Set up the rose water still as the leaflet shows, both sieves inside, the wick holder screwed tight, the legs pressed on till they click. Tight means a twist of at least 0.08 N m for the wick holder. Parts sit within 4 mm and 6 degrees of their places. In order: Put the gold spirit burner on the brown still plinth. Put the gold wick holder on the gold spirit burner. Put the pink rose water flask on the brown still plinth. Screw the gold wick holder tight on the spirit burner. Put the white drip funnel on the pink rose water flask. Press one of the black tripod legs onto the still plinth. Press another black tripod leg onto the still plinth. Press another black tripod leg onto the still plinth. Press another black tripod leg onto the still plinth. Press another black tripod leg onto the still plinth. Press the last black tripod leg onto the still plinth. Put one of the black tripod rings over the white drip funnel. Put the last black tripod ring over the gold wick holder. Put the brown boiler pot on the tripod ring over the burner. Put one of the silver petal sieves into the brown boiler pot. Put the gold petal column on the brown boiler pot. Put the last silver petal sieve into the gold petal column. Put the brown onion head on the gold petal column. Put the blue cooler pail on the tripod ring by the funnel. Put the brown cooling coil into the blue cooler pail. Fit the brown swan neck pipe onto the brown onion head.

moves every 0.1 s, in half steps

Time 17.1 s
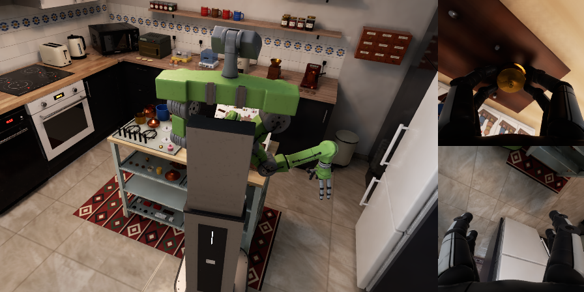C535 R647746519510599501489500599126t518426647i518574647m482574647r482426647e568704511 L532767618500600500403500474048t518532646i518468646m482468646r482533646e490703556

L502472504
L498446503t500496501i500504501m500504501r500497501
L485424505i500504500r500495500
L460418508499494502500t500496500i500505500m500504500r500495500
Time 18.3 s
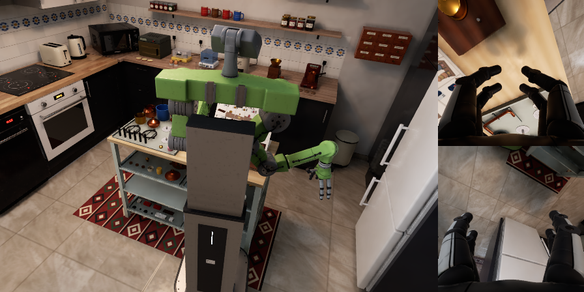C535 R647746519510600501489500599126t518426647i518574647m482574647r482426647e569704511 L484747624501600500423501437034t518525647i518475647m482475647r482525647e474699552

L370510514499458502500e466504491
L370514514498458503500e466504498
L371516513498462503500e466502503
L371518513501466503500e463500508
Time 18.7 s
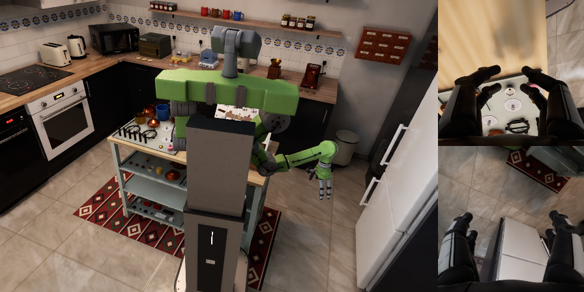C535 R647746519510599501489500599126t518426647i518574647m482574647r482426647e569704511 L457749627501600499444500417035t518525647i518475647m482474647r482525647e467699554

L370520514501470503500
L371526513499470502500
L371528513499470502500
L378534512501470503500
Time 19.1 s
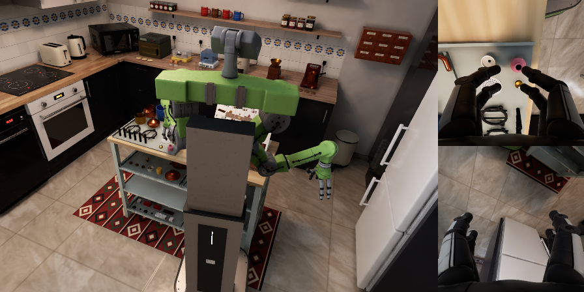C535 R647746519510600501489500599126t518426647i518574647m482574647r482426647e569704511 L430753629501600499463500407035t518525647i518474647m482474647r482525647e458699560

L392540512501476503500
L418544508501484503500
L452546506
L479542504
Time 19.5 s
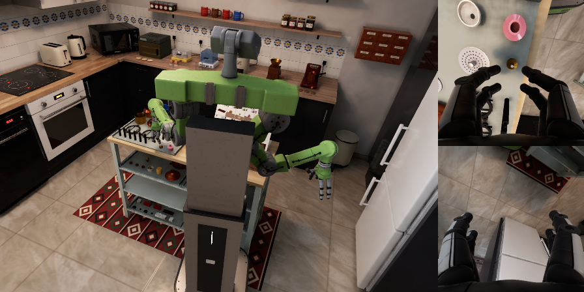C535 R647746519510599501489500599126t518426647i518574647m482574647r482426647e569704511 L412761630501600499474500403035t518525647i518474647m482474647r482525647e450699565

L496526502
hold
hold
hold
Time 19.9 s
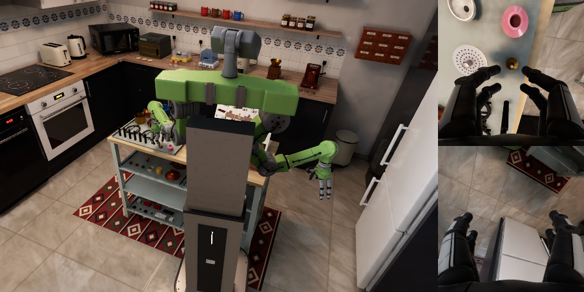C535 R647746519510600501489500599126t518426647i518574647m482574647r482426647e569704511 L412764630500600500474500403035t518525647i518474647m482474647r482525647e450700565

L500520500
L500536500
L502540501
L502532501
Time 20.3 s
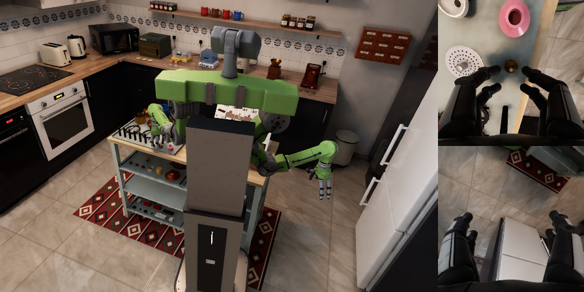C535 R647746519510599501489500599126t518426647i518574647m482574647r482426647e569704511 L411769630500600500474500403035t518525647i518474647m482474647r482525647e449702565

L502520501
hold
hold
Lt500497500i500503500m500503500r500497500
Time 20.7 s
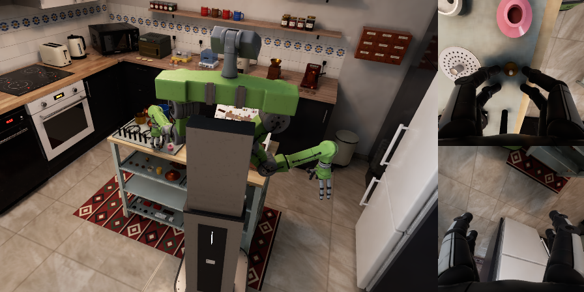C535 R647746519510599501489500599126t518426647i518574647m482574647r482426647e569704511 L411771630500600500474500403035t518525647i518474647m482474647r482525647e450702565

Lt500492500i500509500m500508500r500491500
Lt500496500i500503500m500503500r500497500
Lt500495499i500508498m500508498r500492498
Lt500489496i500516494m500516494r500484494
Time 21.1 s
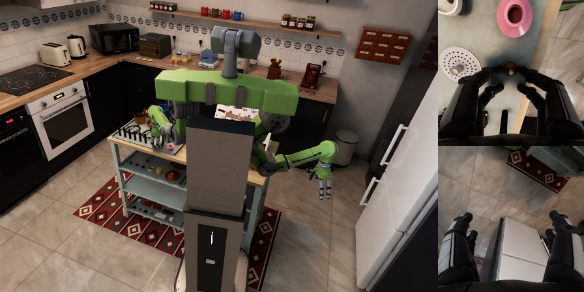C535 R647746519510599501489500599126t518426647i518574647m482574647r482426647e569704511 L411771630500600500474500403023t518519646i518481646m482481646r482518646e450702565

Lt500483493i500524490m500524490r500476490
hold
Lt500484494m500511496r500489496
Li500522491
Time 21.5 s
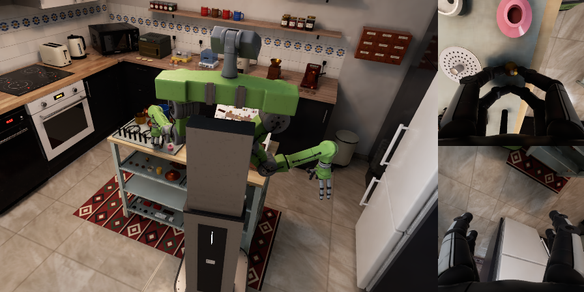C535 R647746519510599501489500599126t518426647i518574647m482574647r482426647e569704511 L411771630500600500474500403019t518517646i518483645m482494642r482506642e450702565

hold
hold
L502486504
L505464503
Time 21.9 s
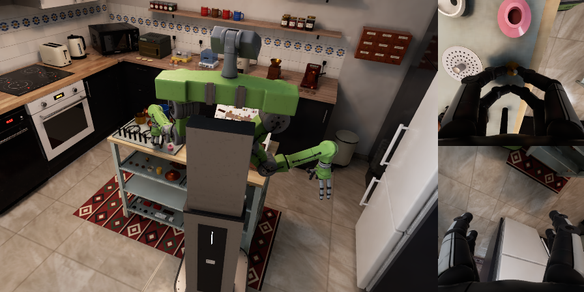C535 R647746519510599501489500599126t518426647i518574647m482574647r482426647e569704511 L412769630500600500474500403012t518515645i518487645m482494642r482505642e450702565

L522442502t500486495i500518493m500510496r500490496
L544430501500502500500t500485494i500519493m500511495r500489495
Re487500499 L577430500500516500500e532484470
L606440499500532500500
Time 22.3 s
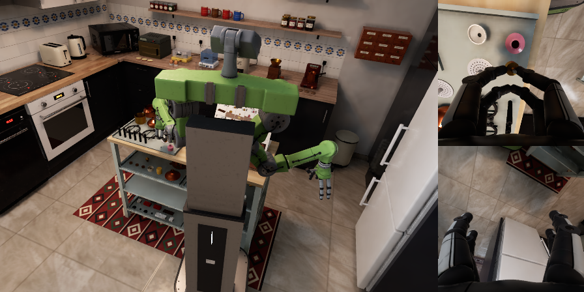C535 R647746519510599501489500599126t518426647i518574647m482574647r482426647e569705511 L422755629500600501467501406012t518514645i518486646m482494642r482505643e454700562

L623452498498536499500
L628466498498534499500t500488494m500510495r500490495
L630474497498532499500t500488495i500519492m500509496r500491496
L633482497498532499500i500518492
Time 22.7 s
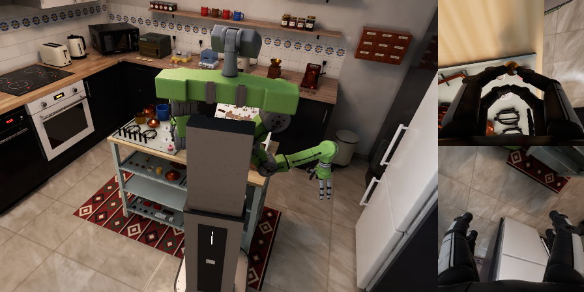C535 R647746519510599501489500599126t518426647i518574647m482574647r482426647e569705511 L448747628500600501446501416012t518514645i518486646m482494642r482505643e463699556

L634486495498532499500
L634492495498532499500t501488495r500492496
L634498495497530498500
L637502494498530496500t500489495i500517492m500508496
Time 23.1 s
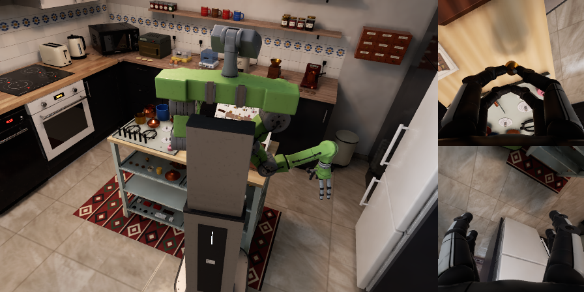C535 R647746519510599501489500599126t518426647i518574647m482574647r482426647e569705511 L475745627500600500429500430013t519514646i518486646m482494642r482506643e471699554

L636504496499530497500
L635506493498532499500
L633508492498534499500
L633510492501534498500
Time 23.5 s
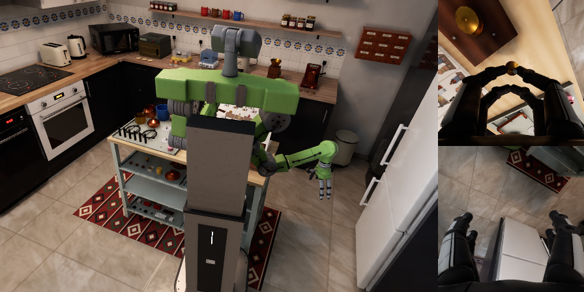C535 R647746519510599501489500599126t518426647i518574647m482574647r482426647e569705511 L502746625499600500415499448013t518515646i518486646m482494642r482506643e479699556

L633514492501538498500t501487495i500518492m500509496r500491496
L630520490499540497500
L615530492499534497500
L590540494501524498500
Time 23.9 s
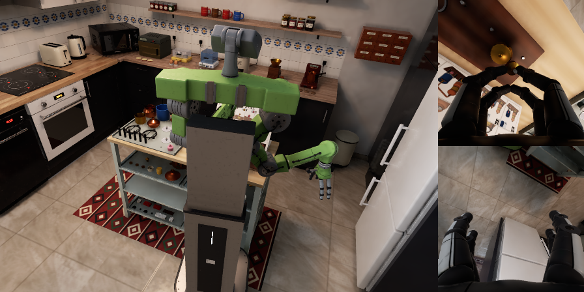C535 R647746519510599501489500599126t518426647i518574647m482574647r482426647e569705511 L526750622499600500404499471012t519514646i518486646m482494643r482506643e488699559

L555544498501512498500t500488495i500517493m500508496r500492496
L523542500t499489496i500516494m500507497r500493497
L508530502i500515494
Lr500494497
